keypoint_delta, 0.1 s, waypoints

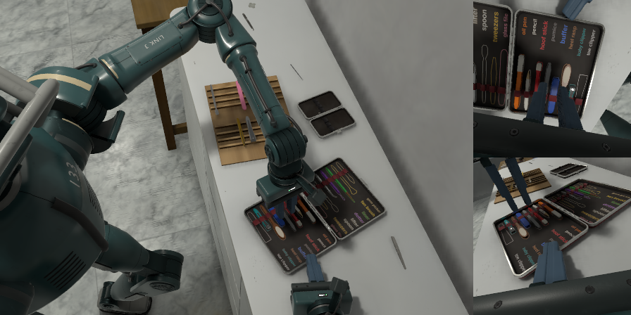R 167 929 322, -4 39 92, 100 -1 5, 0. L 114 898 427, 9 99 -14, -88 1 -47, 17. Base. Camera 1747, 1 85 53, 100 -1 0

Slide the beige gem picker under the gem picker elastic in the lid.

R500504500495503499504503499 L496500575496501505498502502 B500500500
